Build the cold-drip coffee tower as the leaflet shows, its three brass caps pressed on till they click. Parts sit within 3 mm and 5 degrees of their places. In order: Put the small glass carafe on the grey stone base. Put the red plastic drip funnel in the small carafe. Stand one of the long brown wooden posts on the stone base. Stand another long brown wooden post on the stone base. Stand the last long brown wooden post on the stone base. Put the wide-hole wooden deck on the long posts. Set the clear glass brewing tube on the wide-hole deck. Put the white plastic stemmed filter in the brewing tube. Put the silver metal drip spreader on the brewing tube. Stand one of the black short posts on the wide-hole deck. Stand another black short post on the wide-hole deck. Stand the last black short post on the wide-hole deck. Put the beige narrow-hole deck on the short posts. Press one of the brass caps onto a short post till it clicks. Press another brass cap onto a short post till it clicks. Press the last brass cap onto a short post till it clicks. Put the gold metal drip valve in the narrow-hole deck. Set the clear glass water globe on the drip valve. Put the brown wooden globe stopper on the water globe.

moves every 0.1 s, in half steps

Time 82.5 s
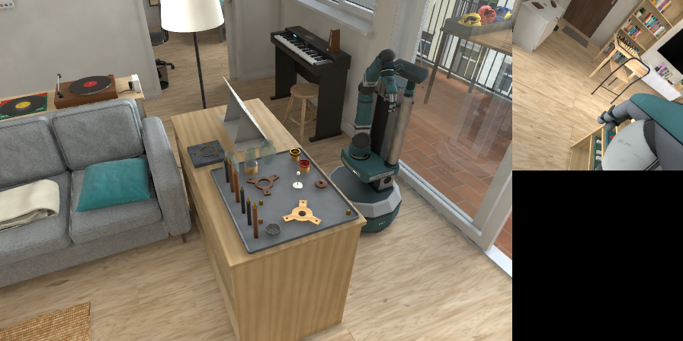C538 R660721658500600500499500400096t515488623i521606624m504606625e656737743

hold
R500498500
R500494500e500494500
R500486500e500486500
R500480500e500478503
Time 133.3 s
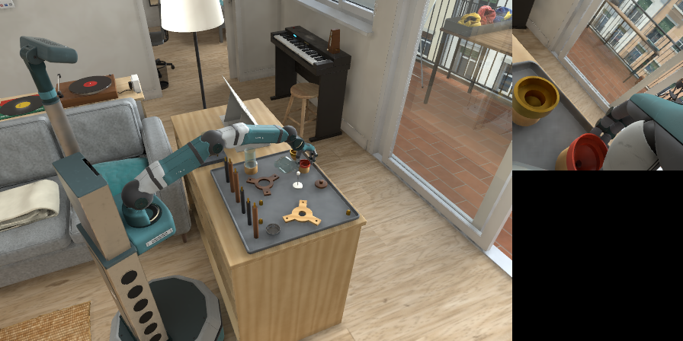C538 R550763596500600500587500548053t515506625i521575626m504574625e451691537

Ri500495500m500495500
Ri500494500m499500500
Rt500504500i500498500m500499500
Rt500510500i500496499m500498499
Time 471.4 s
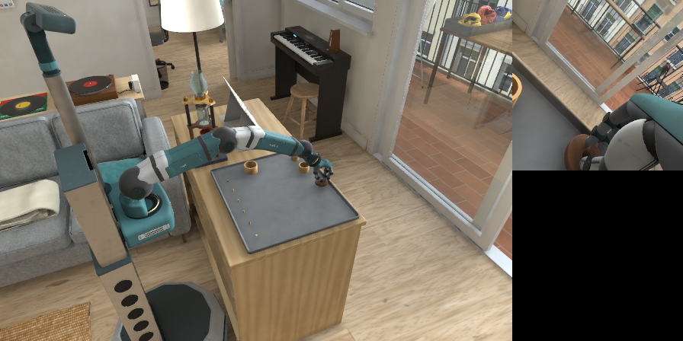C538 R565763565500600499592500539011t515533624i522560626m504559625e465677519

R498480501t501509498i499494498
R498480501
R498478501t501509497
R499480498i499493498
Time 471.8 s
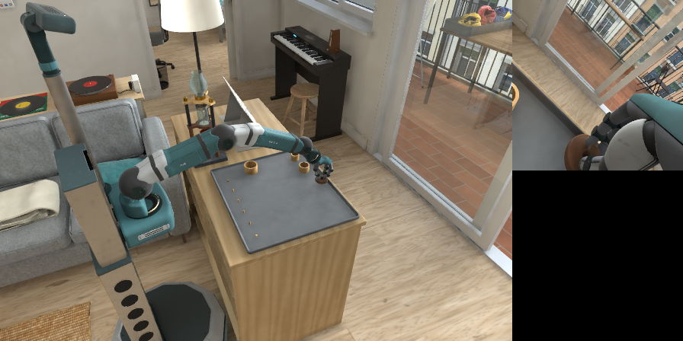C538 R565759565500600499592500540011t515533624i521560626m504559625e464674519

R499488498t501510497
hold
hold
R496494501i500492497
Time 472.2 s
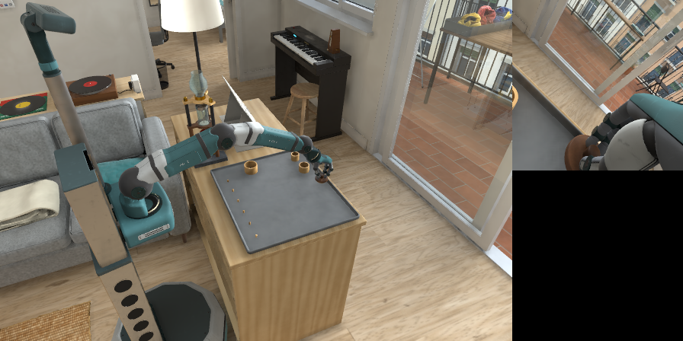C538 R564758565500600499592500539011t515534624i521560626m504559625e464673518

R492488503
R488480504t501510497m500497499
R485478503t501511497
R481472504500498500500
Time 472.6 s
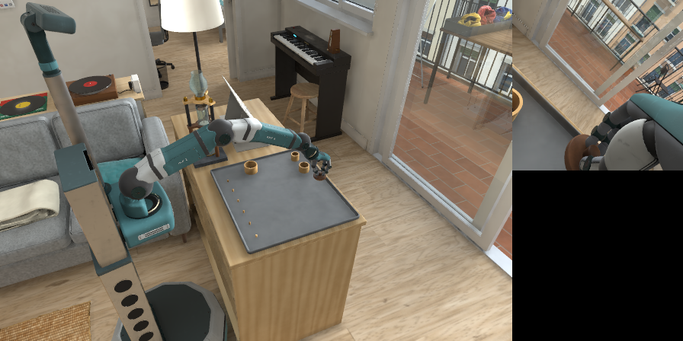C538 R562754566500600500592500540010t515534624i521559625m504559625e462669518

R479466505
R476458507500498500500
R472454509500498500500
R469448512500496500500
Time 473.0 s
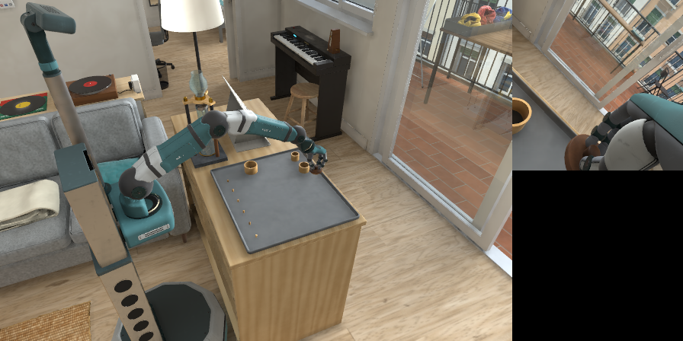C538 R557745567500600500591500541010t515534624i521559625m504559625e458660518

R466446514498496501500
R459442519498494501500
R452438522500494500500
R444436525500494500500
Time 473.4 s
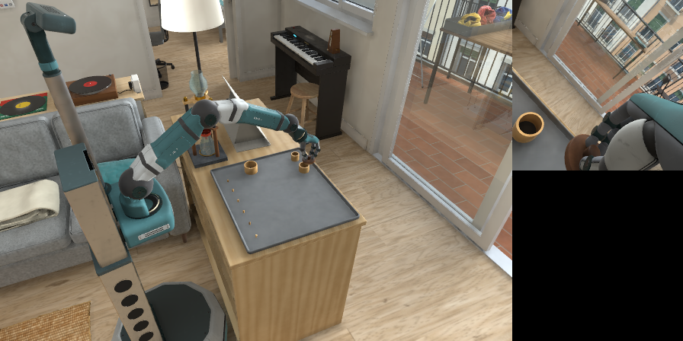C538 R548733571501600500589499545010t515534624i521559625m504559625e451649518

R442436528500492500500
R441438531500490500500
R440438532500490500500
R440438532498490501500
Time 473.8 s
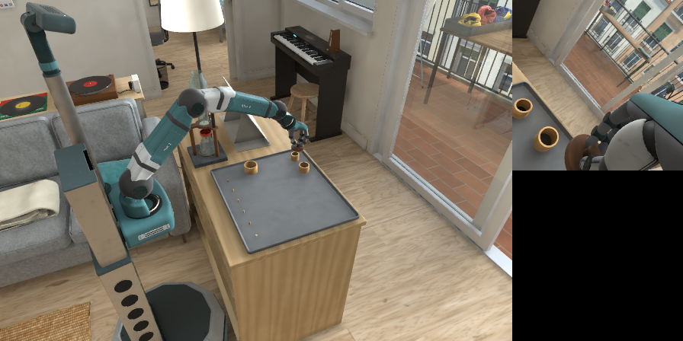C538 R536720577501600500586499551010t515534624i521559625m504559625e442639517

R440440532500490503500
R442440533501492502500
R442438533500490500500
R442438533500490500500
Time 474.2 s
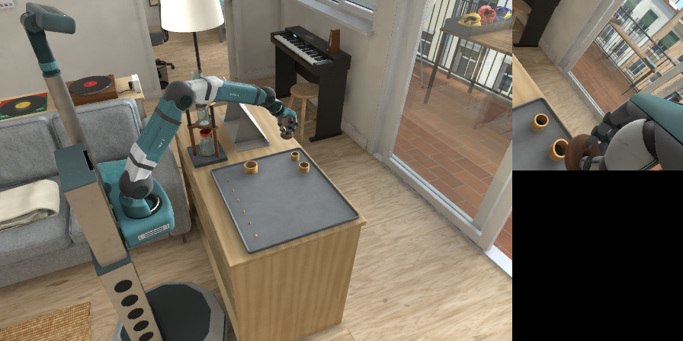C538 R524708584501600500582499557010t515534624i521559625m504559625e433631516

R441438534500490500500
R441442531500490500500
R441442531500490500500
R441442531500490500500
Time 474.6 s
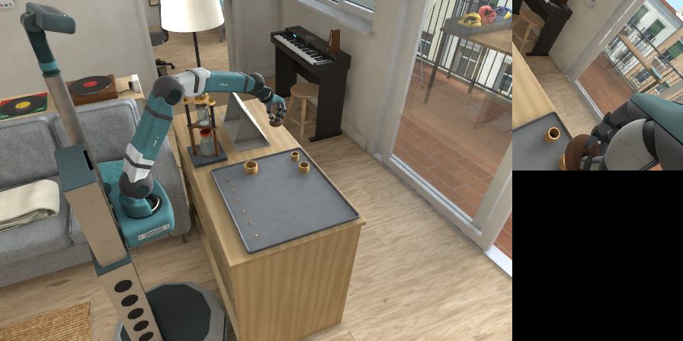C538 R512695590502600501578498563010t515534624i521559625m504559625e424626515

R442442533500490500500
R441442534500488500500
R442440536500488500500
R440440537500488500500
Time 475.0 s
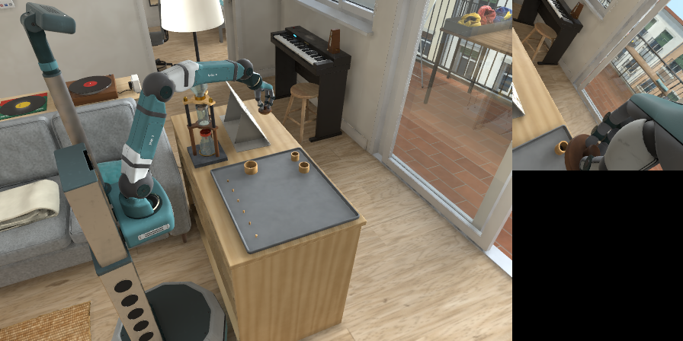C538 R500683597502600501572498569010t515534624i521559625m504559625e418622513

R438444536500488500500
R436448535501488502500
R435448536501488502500
R433450537500486500500
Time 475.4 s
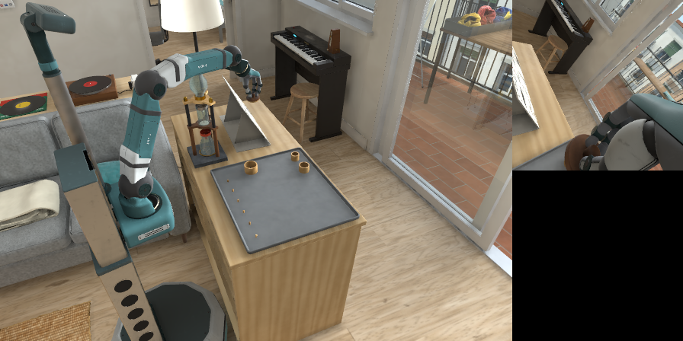C538 R488672604502600501566498575010t515534624i521559625m504559625e412620513

R432454535500486500500
R430454536500486500500
R430456536498486501500
R431454538498486501500
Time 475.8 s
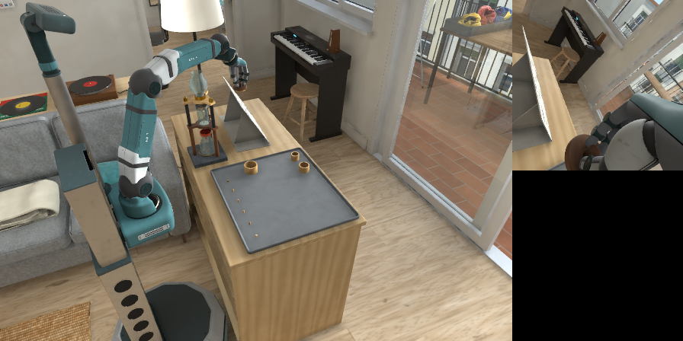C538 R474663611502600501558498582010t515534624i521559625m504559625e408619513

R431456538501486502500
R431454538501486502500t502510496m501496498
R431452538500486500500
R431456538500486500500
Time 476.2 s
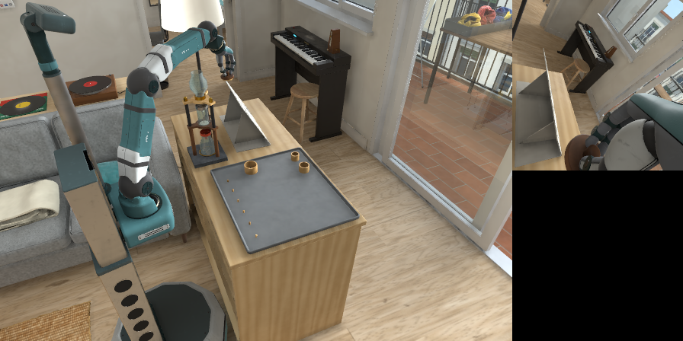C538 R461653619502600501549498587010t515534624i521559625m504558625e405619515

R428462536500484500500
R425472535500484500500
R423480537501484502500
R425490535501486502500
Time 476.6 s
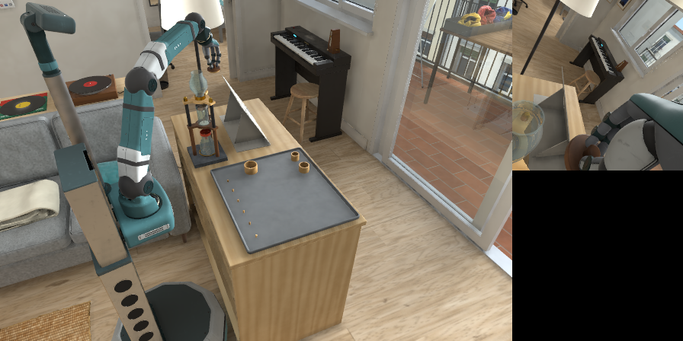C538 R446648626502600502539498592010t516533623i521559625m504558625e403620519

R429496530501486502500
R435498526500488500500
R441498524500488500500
R450502523500490500500
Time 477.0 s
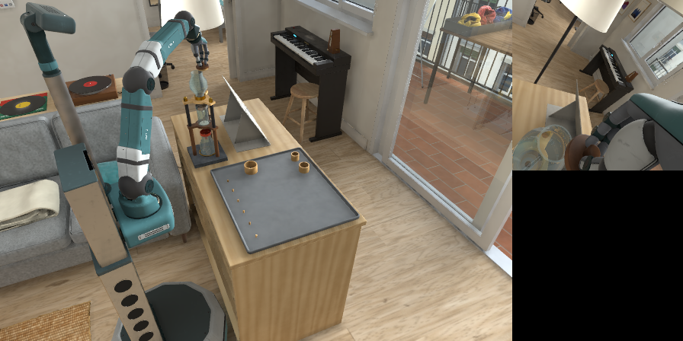C538 R433648631501600502531498595010t516534623i521559625m504558625e400621521

R458504520501492502500
R464508515501494502500
R471510511500494500500
R477512509
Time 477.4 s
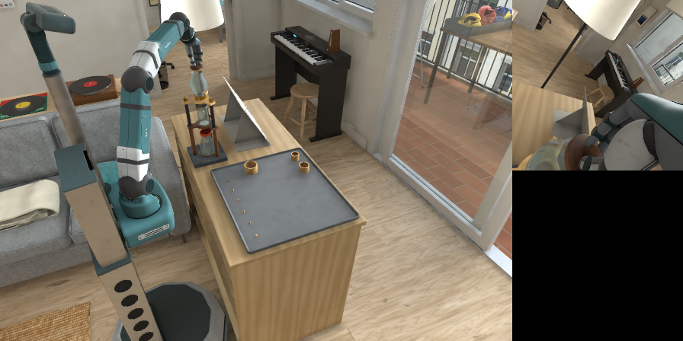C538 R427649634501600502527498596010t516534623i521559625m504558625e399621522

R485510506500498500500
R492506503
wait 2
R500500500500500500500
hold
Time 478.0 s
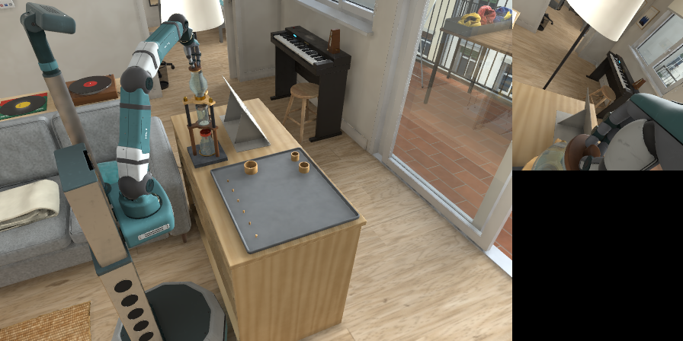C538 R425651635501600502526498597010t516534623i521559625m504558625e398621522

R501500502
R502502503500502500500
R504504502500502503500
R506506501500504503500
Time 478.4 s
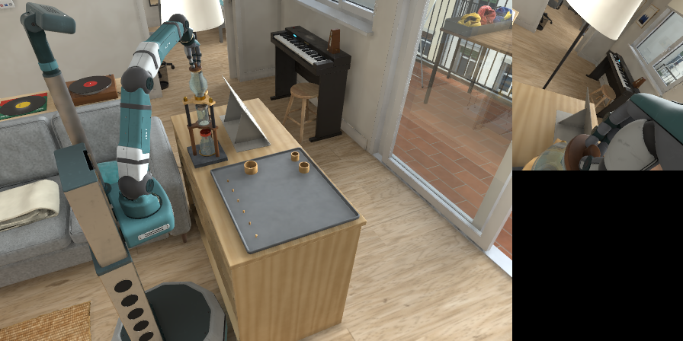C538 R426651636500600501527499596010t516534623i521559625m504558625e398621523

R506506501
R504506502
hold
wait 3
R500502497
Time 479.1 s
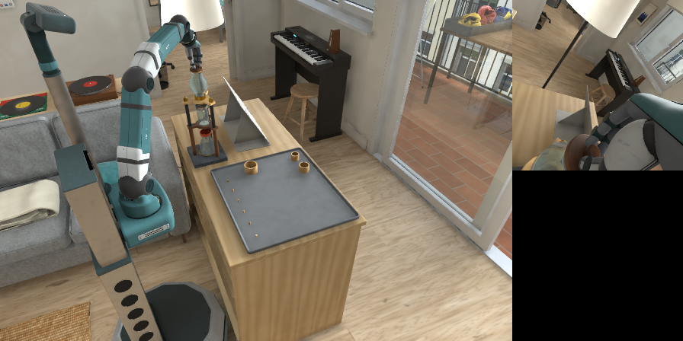C538 R426652636500600502528499596010t516534623i521559625m504558625e399622523

R500504497
R500504497
R500506500
R500506500
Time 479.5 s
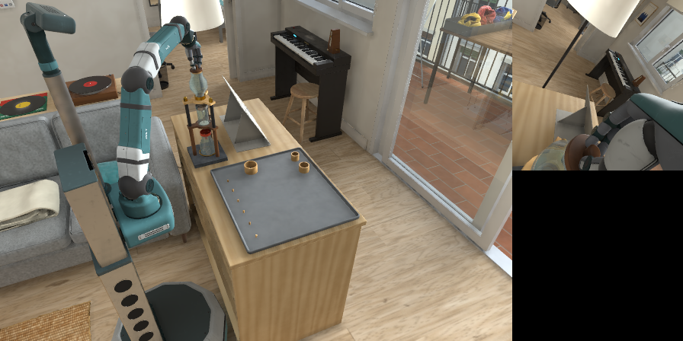C538 R426653636500600502528499596010t516534623i521559625m504558625e398621523

R500504500
R500502500
R500504500
R500504500
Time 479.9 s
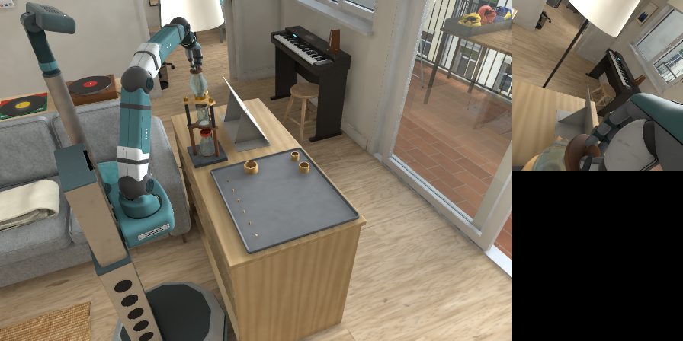C538 R426654636500600501528499596010t516534623i521559625m504558625e398621523

R500502500
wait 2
Rt500505499i499496499m500499500
Rt500499500i500499500m500499500
Rt500498500i500502500m500502500
Rt500497500i500503500m500504500
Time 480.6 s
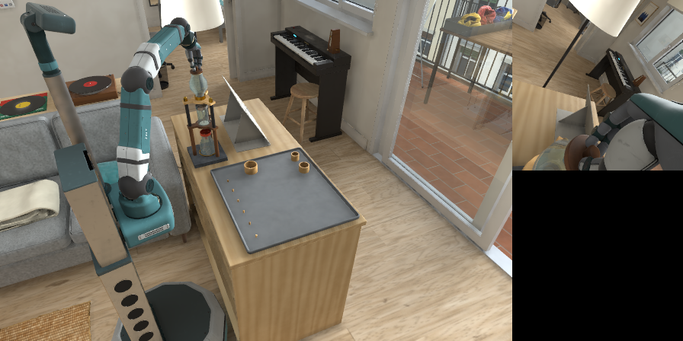C538 R426655636500600502528499596013t515531624i521560626m504559625e398621523

hold
Ri500502500m500502500
Ri500502500m500502500
Ri500502500m500502500
Rt500497500i500504500m500504500
R500498500
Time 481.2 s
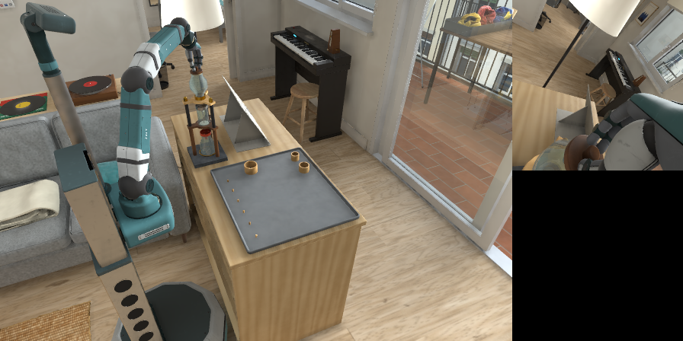C538 R426655636500600502528499596020t515530624i521565625m504564625e398621523

R500496500t500495501i500504500m500504500
R500494500m500503500
R500490500t500496500i500504500m500504500
R500486500t500497500
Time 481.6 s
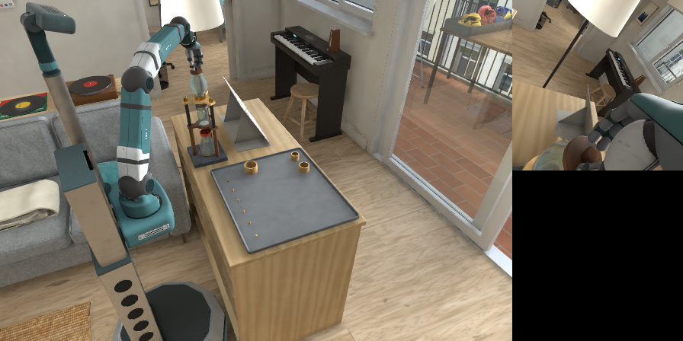C538 R426653636500600502528499596029t515525624i521569625m504569625e398621523

R500484500t500496500i500504500m500504500
R500480500
R500478500t500496500i500503500m500504500
R502480499
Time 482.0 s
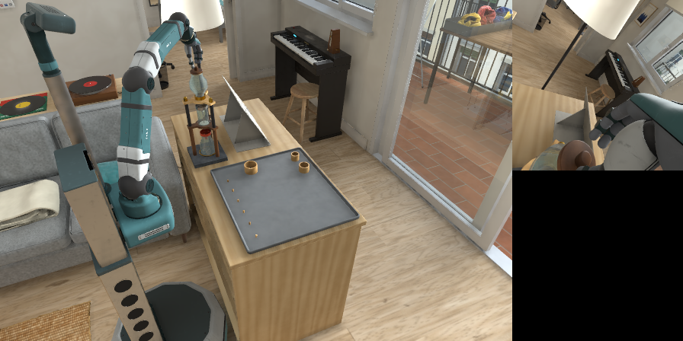C538 R426649636500600502528499596037t515521624i521573626m504573625e399622524

R502486499t500497500i500503500m500503500
R502490499
hold
hold
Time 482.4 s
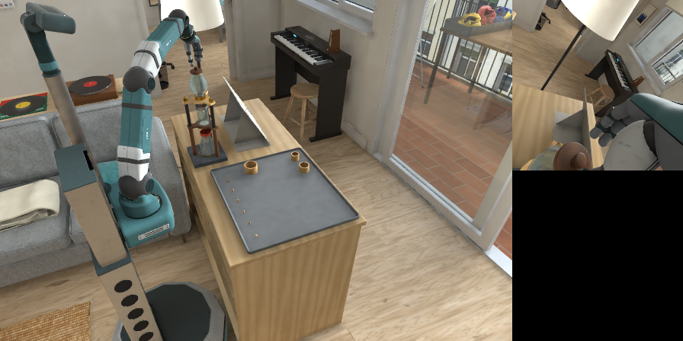C538 R426647636500600501528499596042t515518624i521576626m504576625e399622525

hold
R501498492500502500500
R503498483
R504496475
R505494469
